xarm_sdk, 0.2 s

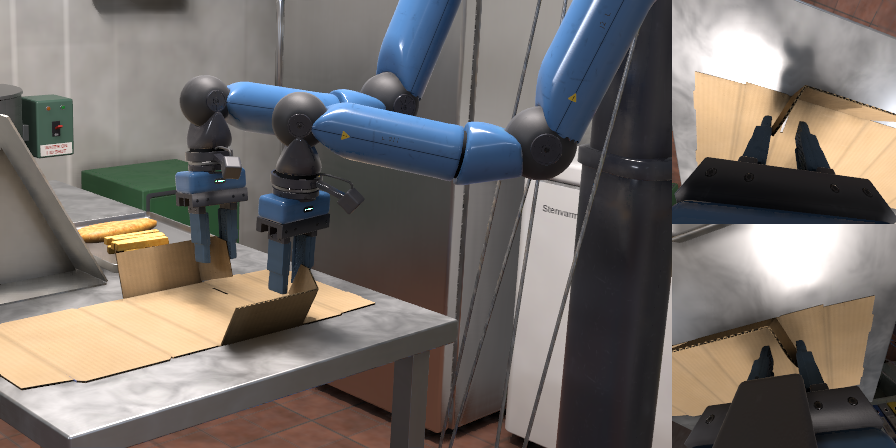R 526 -161 57, -3 14 -99, -99 -17 0, 34. L 483 4 57, 2 -5 -100, 93 36 0, 35. Base. Camera 1125 1331 512, -46 -85 -25, -89 46 4
right.set_servo_cartesian([525.9, -161.1, 56.8, 179.8, 8.1, -80.2])
right.set_gripper_position(310)
left.set_servo_cartesian([482.9, 3.9, 56.7, -179.8, 3.0, 111.2])
left.set_gripper_position(312)
base.move(0.0, 0.0, 0.0)

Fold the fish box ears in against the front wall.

right.set_servo_cartesian([517.5, -166.6, 86.0, 180.0, 7.9, -60.5])
left.set_servo_cartesian([471.7, 4.4, 85.3, -180.1, 3.1, 91.8])
base.move(-0.3, 0.0, 0.0)
